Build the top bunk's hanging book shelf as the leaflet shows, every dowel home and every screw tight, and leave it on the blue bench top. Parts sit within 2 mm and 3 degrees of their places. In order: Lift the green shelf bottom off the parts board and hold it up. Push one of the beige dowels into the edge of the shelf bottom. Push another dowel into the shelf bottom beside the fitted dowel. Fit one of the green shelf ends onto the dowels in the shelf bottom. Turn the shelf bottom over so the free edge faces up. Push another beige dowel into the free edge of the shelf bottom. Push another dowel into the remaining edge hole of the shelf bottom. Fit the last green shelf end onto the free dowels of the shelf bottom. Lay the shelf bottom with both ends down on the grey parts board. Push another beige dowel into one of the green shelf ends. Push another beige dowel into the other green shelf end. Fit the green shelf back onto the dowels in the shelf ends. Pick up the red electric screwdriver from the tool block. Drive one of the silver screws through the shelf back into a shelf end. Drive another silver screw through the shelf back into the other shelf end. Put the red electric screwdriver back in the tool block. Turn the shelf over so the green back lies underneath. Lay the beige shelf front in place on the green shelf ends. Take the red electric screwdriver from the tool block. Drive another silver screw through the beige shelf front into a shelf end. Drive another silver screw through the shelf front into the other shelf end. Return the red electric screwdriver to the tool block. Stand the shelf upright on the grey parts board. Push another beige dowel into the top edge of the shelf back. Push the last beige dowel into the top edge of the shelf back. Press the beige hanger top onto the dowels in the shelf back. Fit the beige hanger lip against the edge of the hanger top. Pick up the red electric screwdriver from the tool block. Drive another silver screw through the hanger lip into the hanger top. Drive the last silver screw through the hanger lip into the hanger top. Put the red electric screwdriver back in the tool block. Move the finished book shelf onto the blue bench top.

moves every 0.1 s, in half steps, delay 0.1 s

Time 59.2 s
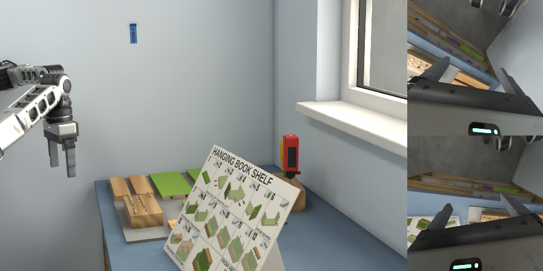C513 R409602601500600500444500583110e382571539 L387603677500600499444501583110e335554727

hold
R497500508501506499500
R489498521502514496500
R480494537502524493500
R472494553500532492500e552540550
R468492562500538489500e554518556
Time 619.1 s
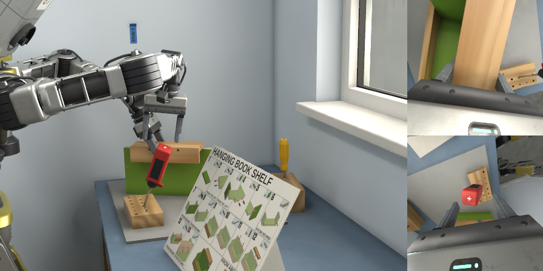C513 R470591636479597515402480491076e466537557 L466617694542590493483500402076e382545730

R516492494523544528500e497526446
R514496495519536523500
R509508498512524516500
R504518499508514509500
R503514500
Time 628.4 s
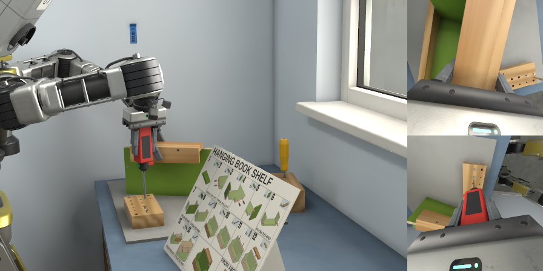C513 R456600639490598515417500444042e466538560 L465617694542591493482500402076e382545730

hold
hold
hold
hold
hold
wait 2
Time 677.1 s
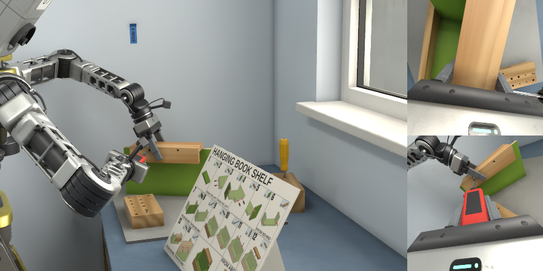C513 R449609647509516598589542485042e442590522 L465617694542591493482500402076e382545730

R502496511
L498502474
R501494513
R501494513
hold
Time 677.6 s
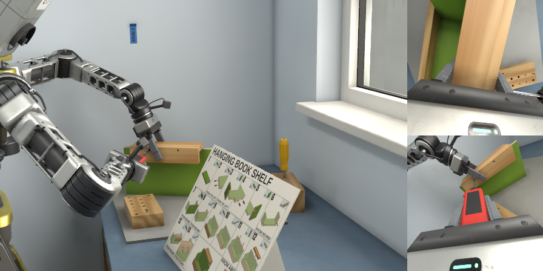C513 R449609648509516598589542485042e442590522 L465617694542591493482500402076e382545730

hold
R501496513 L497502473
hold
R501494513
hold
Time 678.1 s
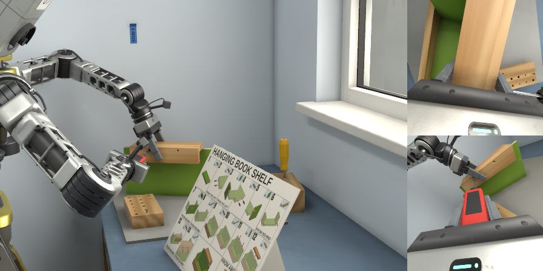C513 R449609648509516598590542485042e442590522 L465617694542591493482500402076e382545730

R501494513
L497502473496504501500
R502494514
hold
hold
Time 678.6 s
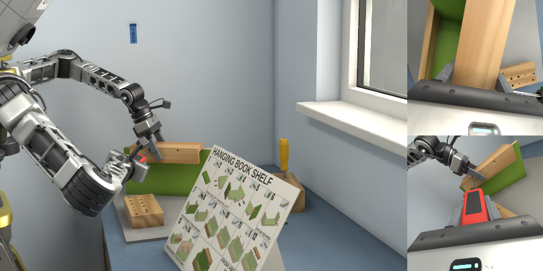C513 R449609648509516598590542485042e442590523 L465617693542591492482500402076e382545730

hold
R502496514
hold
L497502473
R502494514
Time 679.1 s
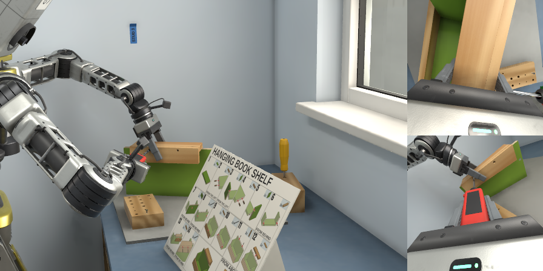C513 R449609648509516598590542485042e442590523 L465617693542591492482500402076e382545730

hold
hold
R502494514
hold
R502494514
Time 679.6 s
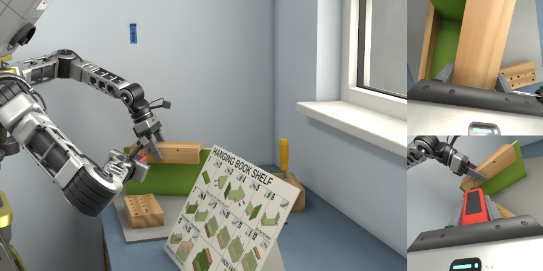C513 R449609649509516598590542485042e443590523 L465617693542591492482500402076e382545730

hold
L496502472
R502494514
hold
R502494517
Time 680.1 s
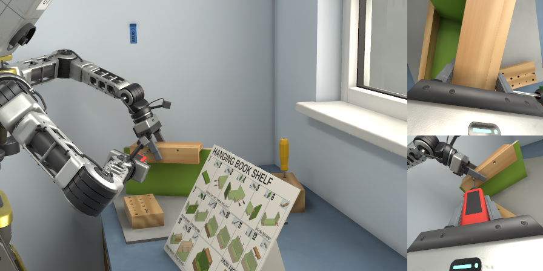C513 R450609649509516598590542485042e443590523 L465617693542590492481500402076e382545730

hold
hold
hold
L497502470
hold
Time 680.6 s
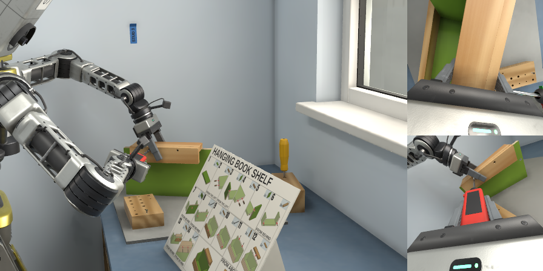C513 R450609649509516598590542485042e443590524 L465617693542590492481500402076e382545730

hold
hold
hold
hold
R502494514
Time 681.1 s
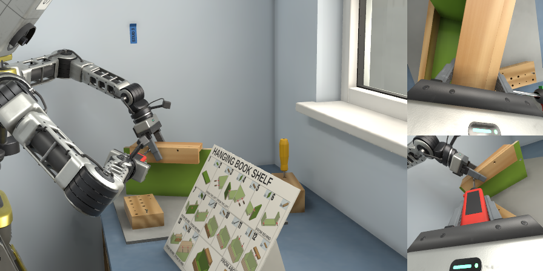C513 R450609649509516598590541485042e443590524 L465617693542591492481500402076e382545730

hold
R502494517
hold
hold
hold
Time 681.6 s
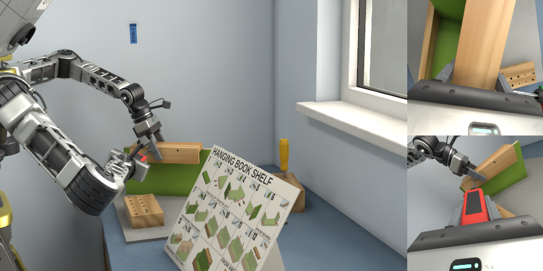C513 R450609649509517598590541485042e443590524 L465617693542591492481500402076e382545730

hold
R502496517 L497502470
hold
L496502469
R502494517
